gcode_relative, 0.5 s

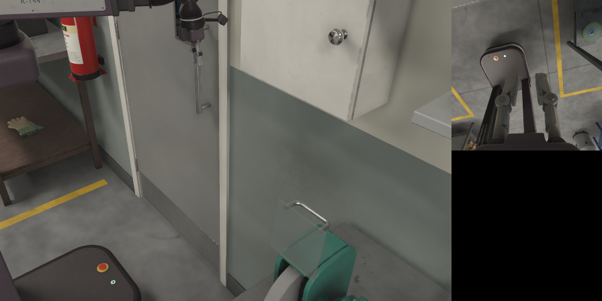R 512 -280 382, 6 -8 -99, -17 -98 7, 20. Camera -154 -1229 861, 52 64 -57, 78 -63 0

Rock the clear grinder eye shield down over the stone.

G91 G1 X-50.5 Y-103.2 Z4.0 A-4.7 B-4.8 C-11.7 S19.8
